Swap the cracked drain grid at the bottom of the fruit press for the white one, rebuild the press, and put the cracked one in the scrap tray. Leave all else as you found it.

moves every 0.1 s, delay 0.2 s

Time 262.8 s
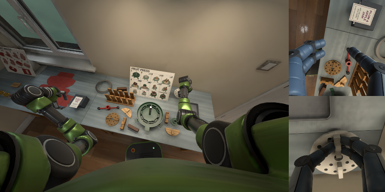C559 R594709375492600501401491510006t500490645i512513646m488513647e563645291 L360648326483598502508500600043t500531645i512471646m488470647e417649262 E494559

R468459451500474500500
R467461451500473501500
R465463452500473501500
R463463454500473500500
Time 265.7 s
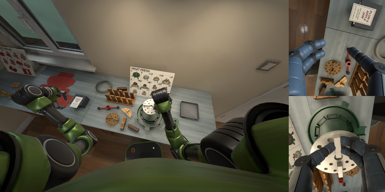C559 R523663326498600492478492403006t500490645i512513646m488513647e553656250 L360648326483599502508500600043t500531645i512471646m488470647e417649263 E494559

R503506500
R502507500
R501507499501500502500
R501507499
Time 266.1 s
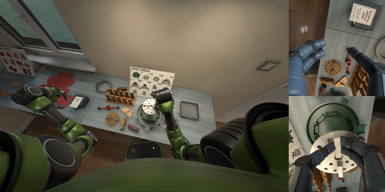C559 R523665326491599491479490403006t500490645i512513646m488513647e554656248 L360648326483599502508500600043t500531645i512471646m488470647e417649263 E494559

R501506498
R501506498
R501506499t500522488m500478489
R501505499
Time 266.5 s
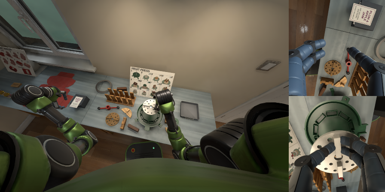C559 R524667326490599492479490403006t500490645i512513646m488513647e555656246 L360648326483599502508500600043t500531645i512471646m488470647e417649263 E494559

hold
hold
hold
hold
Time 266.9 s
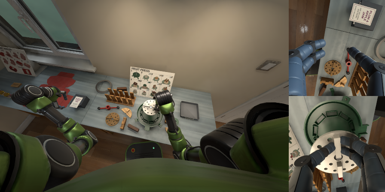C559 R524669326490599492479490403006t500490645i512513646m488513647e555656245 L360648326483599502508500600043t500531645i512471646m488470647e417649263 E494559

R501502499t500524487i500482492m500480491
R501508499
R501517499
R500525499
R501532499
